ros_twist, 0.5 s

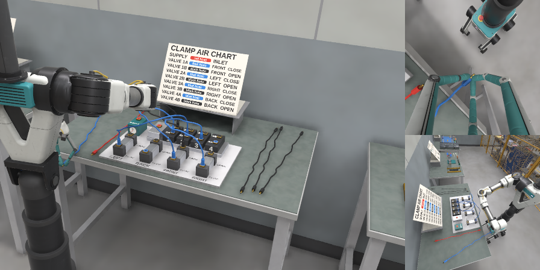R 356 114 853, 0 0 -100, -25 97 0, 2, tips 0 -13 197, 3 2 195, -5 4 196. Base. Camera -934 -678 1803, 86 14 -48, 18 -98 5

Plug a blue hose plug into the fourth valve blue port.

twist: {linear: {x: 0.000, y: 0.000, z: -0.001}, angular: {x: 0.00, y: 0.00, z: 0.00}}
gripper: {position: 0.007}
thumb: {thumb_x: 0.000, thumb_y: 0.000, thumb_z: 0.000}
index: {index_x: 0.000, index_y: 0.000, index_z: 0.000}
middle: {middle_x: 0.000, middle_y: 0.000, middle_z: 0.000}
cmd_vel: {linear: {x: 0.000, y: 0.000}, angular: {z: 0.000}}
